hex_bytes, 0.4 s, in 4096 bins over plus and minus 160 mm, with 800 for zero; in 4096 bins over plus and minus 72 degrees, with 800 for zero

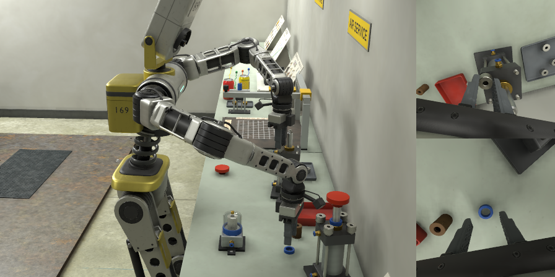R 240 811 1382, 0 100 0, -38 0 -92, 50. L 254 664 1765, 0 100 0, 58 0 81, 24. Base. Camera 865, 0 34 94, 100 0 0

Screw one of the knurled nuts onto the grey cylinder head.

8008008008008008008C27FE7F98037F87F7CF5FFF800800800
